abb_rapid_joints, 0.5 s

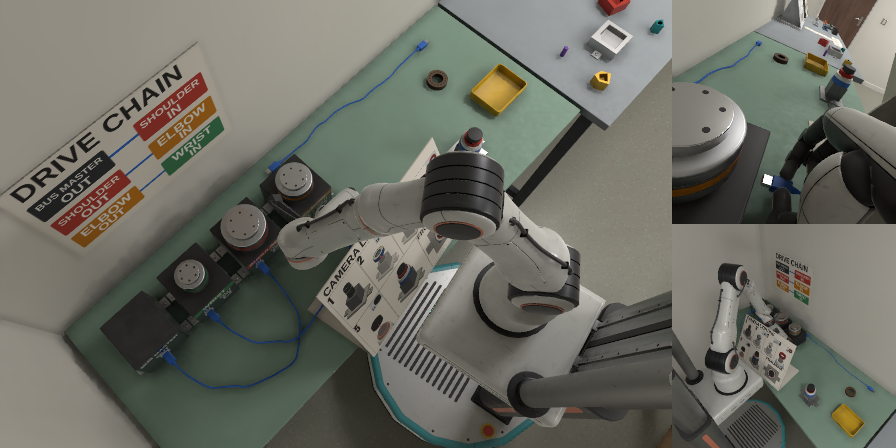R joints -24 30 120 -62 68 150, 503 28 31, 21 -9 -97, -29 -96 3, 2, tips 25 50 154, 26 82 157, 9 64 89, -14 61 79, -31 59 72. Torso joints 587. Base. Camera 233 398 1245, 20 -27 -94, -82 -57 -1
MoveAbsJ [-24.2,29.9,120.4,-62.5,68.5,149.5], vmax, fine, tool0;
g_MoveTo 2.1;
Set_thumb [24.7,49.5,154.4];
Set_index [26.4,81.9,157.0];
Set_middle [8.9,64.0,89.0];
Set_ring [-14.1,60.9,79.5];
Set_little [-30.9,59.3,72.3];
Set_torso [587.3];
Set_base [0.0,0.0,0.0];

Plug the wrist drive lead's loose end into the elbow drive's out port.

MoveAbsJ [-24.2,30.8,119.0,-63.1,69.9,148.6], vmax, fine, tool0;
g_MoveTo 0.0;
Set_thumb [25.7,64.1,148.3];
Set_index [28.8,66.8,148.9];
Set_middle [8.9,63.4,89.3];
Set_ring [-14.7,61.0,79.4];
Set_little [-30.3,59.0,72.9];
